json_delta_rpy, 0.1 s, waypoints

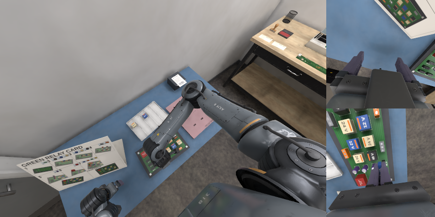R 241 -52 949, 0 0 -100, -100 5 0, 8. L 276 251 960, 0 0 -100, 17 -99 0, 94. Base. Camera 209 -38 1738, 34 -27 -90, -61 -79 0

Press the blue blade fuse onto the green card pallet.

{"right": {"position": {"x": -4.6, "y": 13.8, "z": -8.7}, "rotation": {"roll": -0.1, "pitch": 0.1, "yaw": 4.0}, "grip": 0.00}, "left": {"position": {"x": 0.0, "y": -0.3, "z": -0.2}, "rotation": {"roll": 0.1, "pitch": -0.1, "yaw": -0.1}}, "base": {"forward": -0.1, "left": 0.1, "turn_left": 0.0}}
